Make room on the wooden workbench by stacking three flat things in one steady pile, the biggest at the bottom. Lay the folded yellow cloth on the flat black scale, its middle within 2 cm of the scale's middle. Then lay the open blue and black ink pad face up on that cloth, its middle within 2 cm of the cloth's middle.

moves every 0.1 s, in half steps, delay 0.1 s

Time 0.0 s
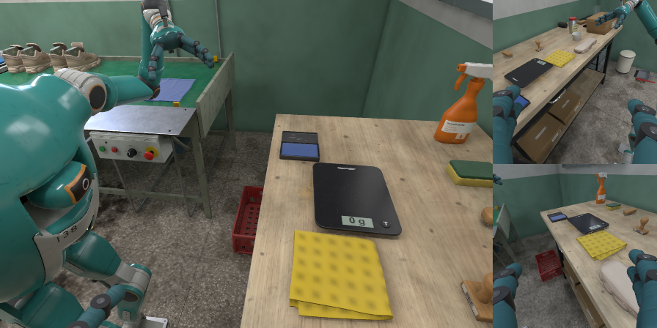C538 R477568277551536578583502444126t500425646i512574647m488574647e391597228 L457552425540545420409510460126t500575645i512426647m488426647e405591495

hold
Rt500498499i500503499m500503499
Rt500490494i500510495m500510495
Rt500481487i500520488m500520488
Rt500476482i500524484m500524484
Rt500481485i500520486m500520486
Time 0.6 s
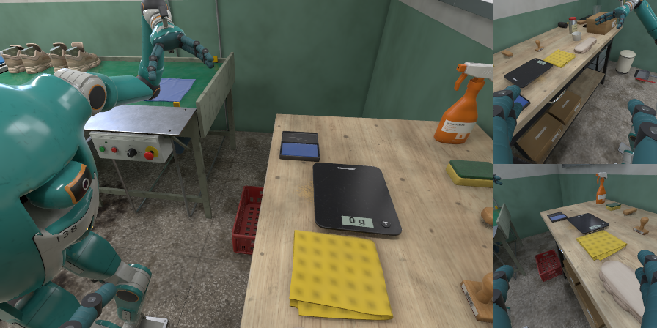C538 R477568277551536578583502444126t500405632i512594635m488594635e391597228 L457552425540545420409510460126t500575645i512426647m488426647e405591495

hold
hold
hold
R502500502i500501499m500501499
R516506510496498502500
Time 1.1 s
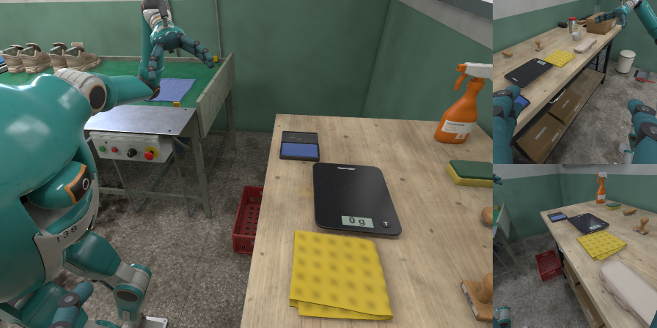C538 R477568277551536578583502444126t500398626i512602629m488602629e391597228 L457552425540545420409510460126t500575645i512426647m488426647e405591495

R530512521492496504500
R543516531488496504500
R555520539486494504500
R565524545484492506500
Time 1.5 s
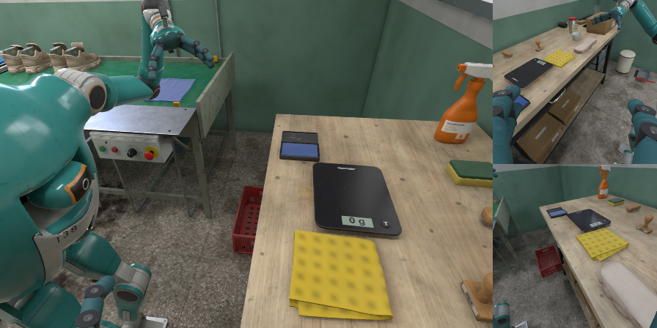C538 R485571283548542577585501447126t500398626i512601629m488601629e401593229 L457552425540545420409510460126t500575645i512426647m488426647e405591495

R573530548482492508500
R577532550480492508500
R579532548480492506500
R577532546480492506500
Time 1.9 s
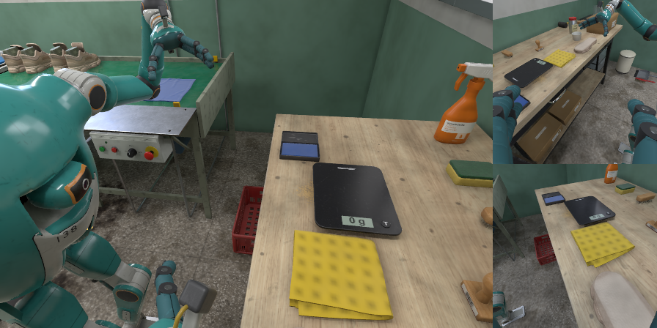C538 R501578293540555573588498453126t500398626i512601629m488601629e420586237 L457552425540545420409510460126t500575645i512426647m488426647e405591495

R577532546480494506500
R577530548480494506500
R577528550480492508500
R575530554480492508500
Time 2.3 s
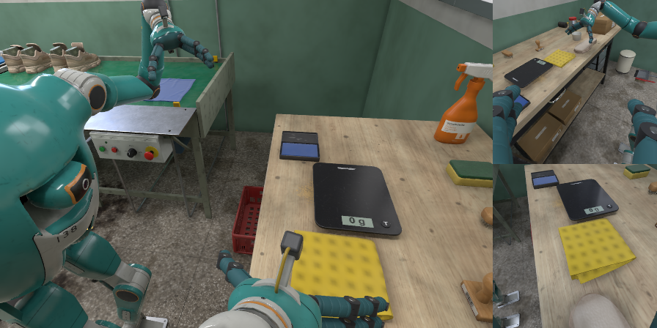C538 R520586305531569565592497461126t500398626i512601629m488601629e437579251 L457552425540545420409510460126t500575645i512426647m488426647e405591495

R573532554482494506500
R563534547486494504500
R549538539488496502500
R537540531492498502500
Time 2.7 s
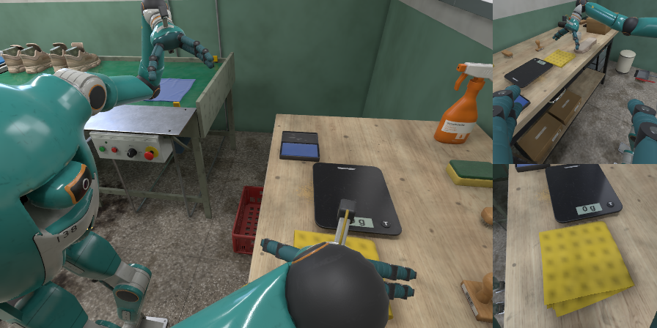C538 R533594315524578558594496466126t500398626i512601629m488601629e449572268 L457552425540545420409510460126t500575645i512426647m488426647e405591495

R525538525496500500500
R514532520
R508528516
R504516510
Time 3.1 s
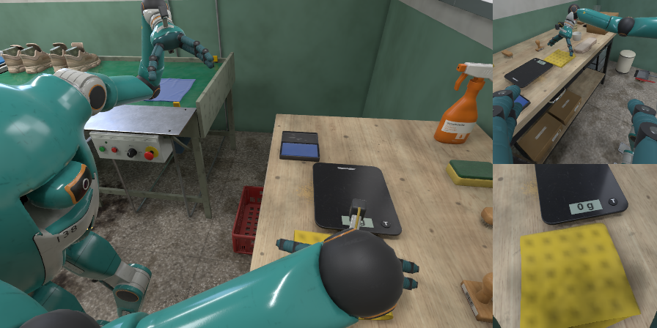C538 R537602320524579557594496466126t500398626i512601629m488601629e452573274 L457552425540545420409510460126t500575645i512426647m488426647e405591495

hold
hold
R500500498
hold
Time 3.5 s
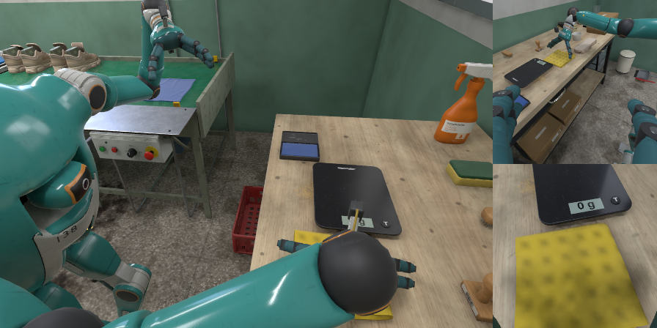C538 R537602321524579557594495466126t500398626i512601629m488601629e452573275 L457552425540545420409510460126t500575645i512426647m488426647e405591495

hold
R502510508
R504520514
R504526516
R504524514
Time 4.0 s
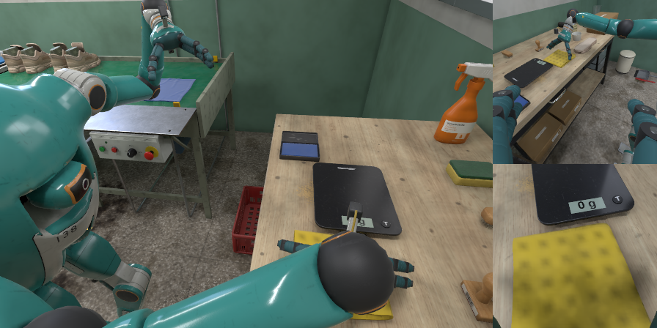C538 R538605323524579557594495466126t500398626i512601629m488601629e452575276 L457552425540545420409510460126t500575645i512426647m488426647e405591495

R504520512
R504516510
hold
R502502502
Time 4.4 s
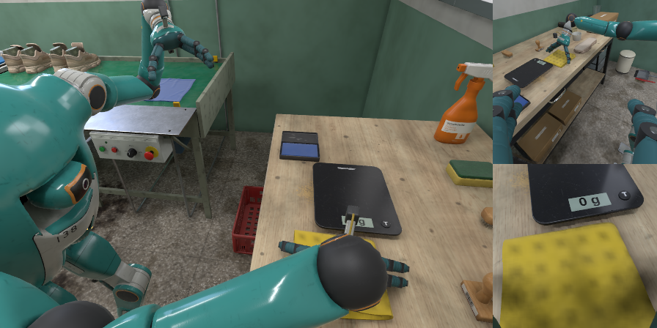C538 R539609325524579557594495466126t500398626i512601629m488601629e452576278 L457552425540545420409510460126t500575645i512426647m488426647e405591495

hold
R500500500
Rt500504503i500495503m500495503
R496502498498498502500t500505504i500494503m500494503
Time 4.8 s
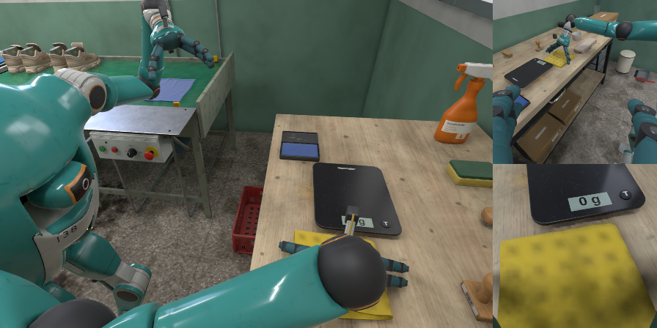C538 R539609325524579557594495466126t500398626i512600630m488600630e452576278 L457552425540545420409510460126t500575645i512426647m488426647e405591495

R492502496494496504500t500505504i500494503m500494503
R486500494490492504500t500505504i500496502m500496502
R480500492486488504500t500501501
R476502491482484506500t500505504i500496503m500496503
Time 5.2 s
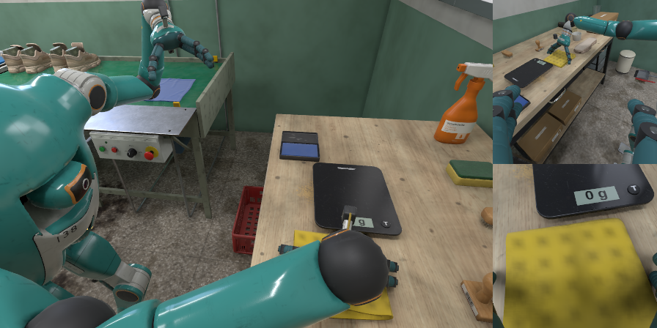C538 R535610323518584551596496474126t500404631i512593634m488593634e453574278 L457552425540545420409510460126t500575645i512426647m488426647e405591495

R476502491482484508500t500500501i500499501m500499501
R478500494484486506500t500503502i500496502m500496502
R482500494488488504500t500500501i500502498m500501499
R490500496t500501500
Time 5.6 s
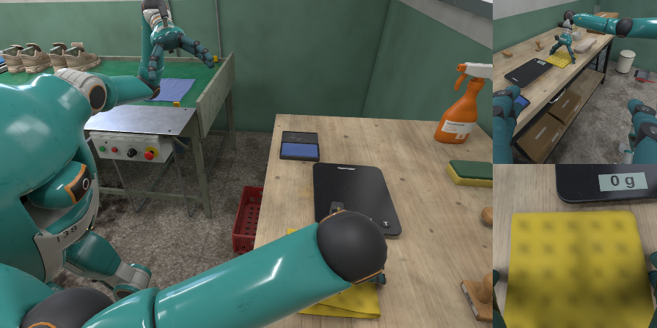C538 R531610322510590543599497484126t500406633i512591635m488592635e453571279 L457552425540545420409510460126t500575645i512426647m488426647e405591495

Ri500503498
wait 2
Rt500502502i500496503m500495503
Rt500508507i500495504m500494504
hold
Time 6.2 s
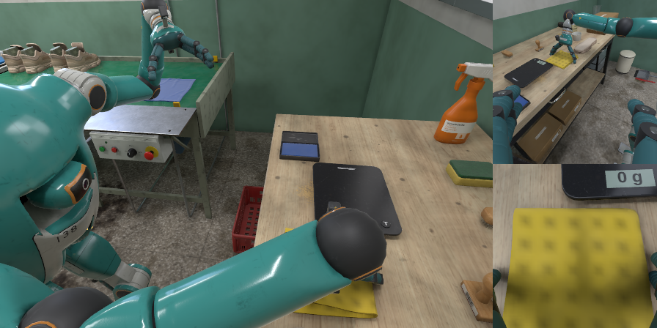C538 R531610322510590543599497484126t500410636i512589637m488590636e453571279 L457552425540545420409510460126t500575645i512426647m488426647e405591495

Rt500504503i500496503m500501499
Rt500504502i500498501m500498501
Rt500511506i500492504m500491505
R500500500498500500500t500519509i500486506m500484508
Rt500522509i500484507m500483508
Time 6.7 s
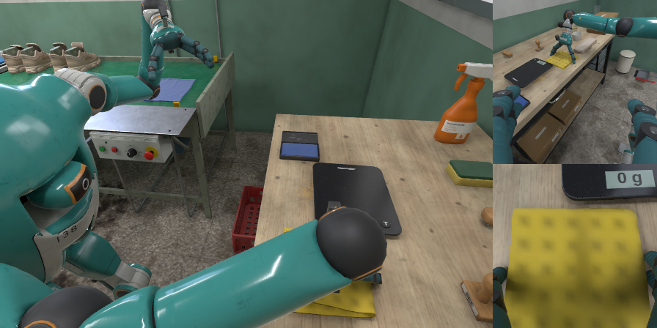C538 R530610322510590543599497484126t500412638i512586639m488589637e453571279 L457552425540545420409510460126t500575645i512426647m488426647e405591495

Rt500522509i500484507m500483508
Rt500520508i500485506
Rt500518508m500484508
hold
Ri500486506
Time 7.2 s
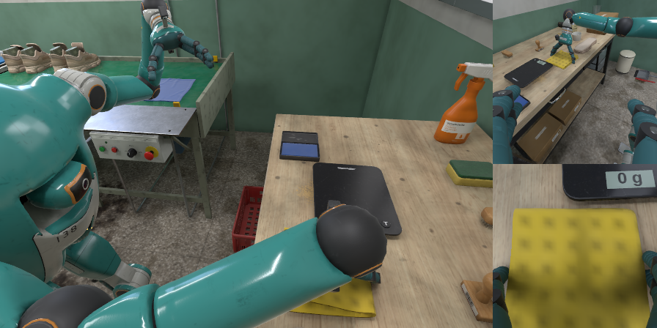C538 R530610322510590543599497484126t500414638i512585639m488588638e454571279 L457552425540545420409510460126t500575645i512426647m488426647e405591495

R500500500t500521509i500484507m500482508
R500480496500500498500t500525510i500481508m500479509
R500458494t500526510i500480508m500478509
R498454494500500498500m500478509
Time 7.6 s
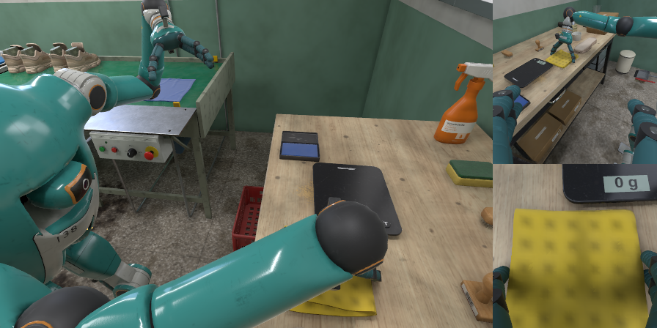C538 R530604321511590543599496484126t500418641i512580642m488584640e454568278 L457552425540545420409510460126t500575645i512426647m488426647e405591495

R498470496t500524508i500483506m500480507
R500482496498500498500t500525507i500482506m500478508
R500486498t500527507i500480507m500476508e500502500
R500492498t500526506i500483506m500478508e500502502
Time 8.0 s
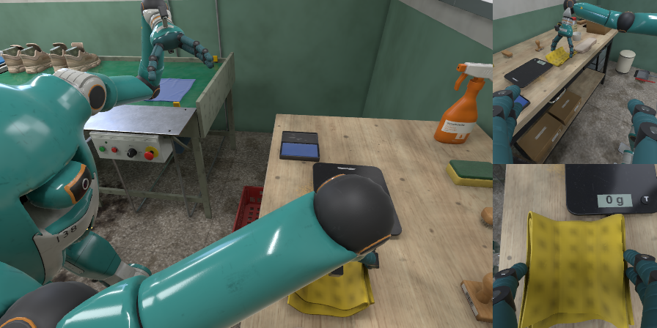C538 R530596321512590543599494484105t500439649i512559650m488564648e454565278 L457552425540545420409510460126t500575645i512426647m488426647e405591495

R502500500t500522503i500486504m500481506
R504508502t500516500i500492500m500485503
Rt500507499i500500499m500492501
R504516502t500498498i500505498m500499499
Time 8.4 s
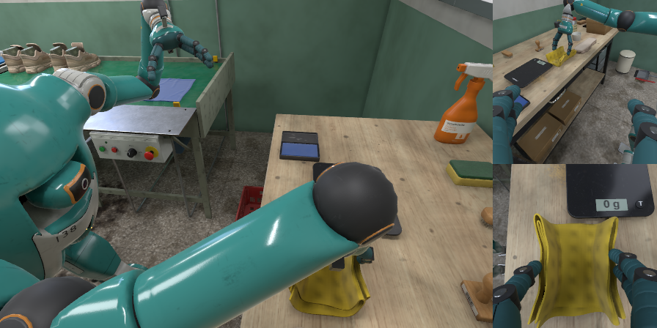C538 R530594321512590543599494484086t500450650i512550651m488557651e454564278 L457552425540545420409510460126t500575645i512426647m488426647e405591495

R504514502t500492499i500510498m500504499
Rt500489498i500512497m500507498
Rt500492499i500510498m500506499
R500504500500500498500t500502498i500499498m500497498
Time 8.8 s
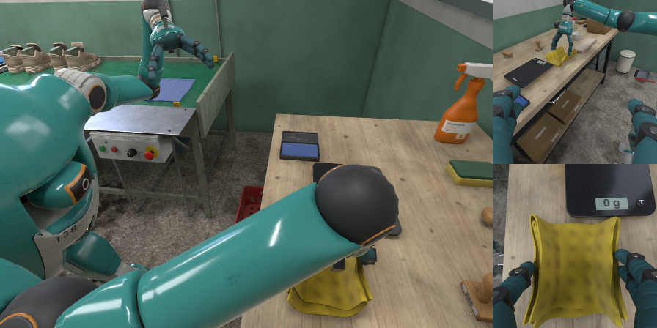C538 R530596321512590542599494484110t500437647i512563649m488565649e454565278 L457552425540545420409510460126t500575645i512426647m488426647e405591495

R500500500i500496499
Rt500506499
R502500500t500504500
Ri500499499m500498500
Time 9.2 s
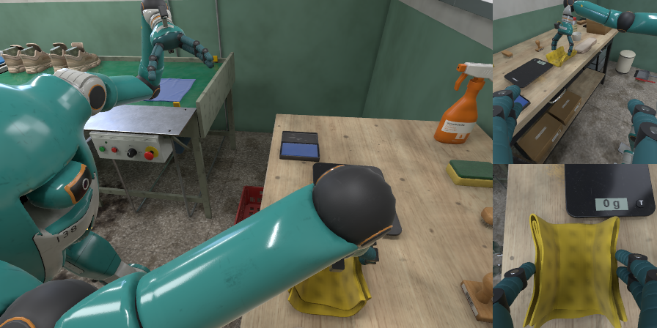C538 R530595321513590543599494484099t500442646i512557648m488560647e454565278 L457552425540545420409510460126t500575645i512426647m488426647e405591495

hold
R500500498t500503500i500499500m500498500
Rt500504500i500498500m500497500
Rt500504500m500497500
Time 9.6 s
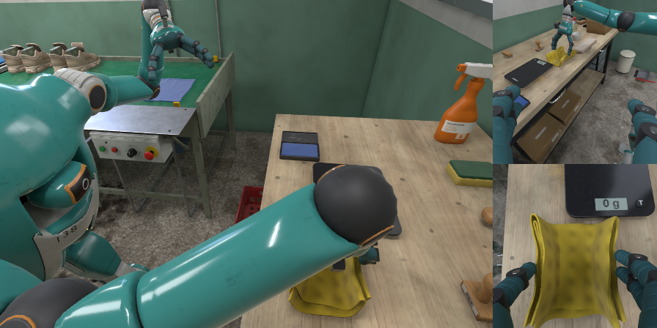C538 R530595321512590543599494484096t500444646i512556648m488558647e454565278 L457552425540545420409510460126t500575645i512426647m488426647e405591495

Ri500498500m500497500
Rt500503500i500498500m500497500
Rt500503500i500498500m500497500
Rt500504500i500498500m500497500
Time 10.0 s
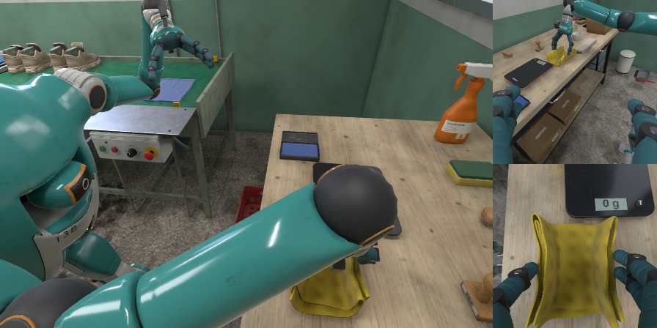C538 R530595321513590543599494484092t500446646i512554647m488556647e454565278 L457552425540545420409510460126t500575645i512426647m488426647e405591495

Ri500497500m500497500
Rt500504500m500497500
Ri500497500m500496500
Rt500504500
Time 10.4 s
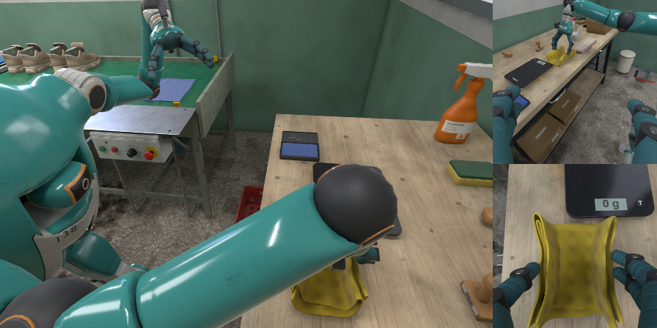C538 R530595321513590543599494484086t500449646i512551647m488554647e454564278 L457552425540545420409510460126t500575645i512426647m488426647e405591495

Ri500498500m500496500
Rt500504500i500498500
Ri500497500m500496501
Rt500504500m500495501
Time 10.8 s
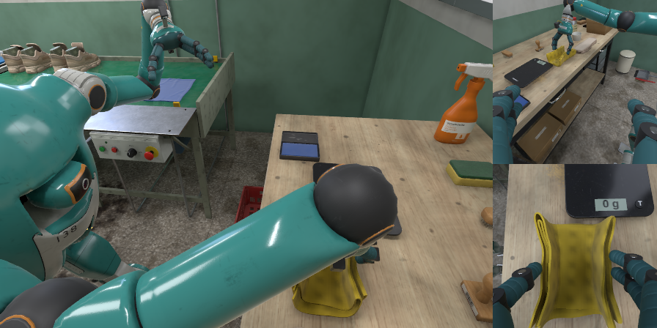C538 R530595321513590543599493484081t500452646i512549647m488552647e454564278 L457552425540545420409510460126t500575645i512426647m488426647e405591495

Ri500497499m500496500
Rt500503500m500495500
Ri500498500
R500502500t500503500i500498500m500495500
